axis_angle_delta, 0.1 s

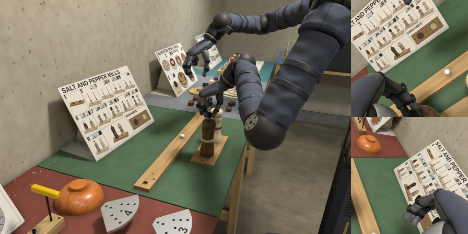R 497 -33 292, -5 5 -100, 76 65 0, 42, tips 15 18 125, 24 75 126, 6 74 126, -10 40 66, -21 39 59. L 396 93 187, 0 0 -100, -100 -5 0, 11, tips 15 -34 124, 24 -60 125, 6 -59 125, -10 -43 56, -22 -42 51. Base. Camera 120 1014 579, 38 -84 -39, -91 -41 2

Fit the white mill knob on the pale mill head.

right position: 0.7 0.8 -5.4; rotation: -0.53 -0.85 0.00 1.1; gripper: 3.4; thumb: 0.0 0.2 0.0; index: 0.0 -0.5 0.0; middle: 0.0 -0.4 0.0; little: 0.0 0.0 0.0
left position: 0.0 0.0 -0.7; gripper: 0.0; thumb: 0.2 -1.1 -0.3; index: -0.1 0.6 -0.2; middle: 0.0 0.4 -0.2; ring: 0.0 0.0 0.0; little: 0.0 0.0 0.0
base: 0.0 0.0 0.0
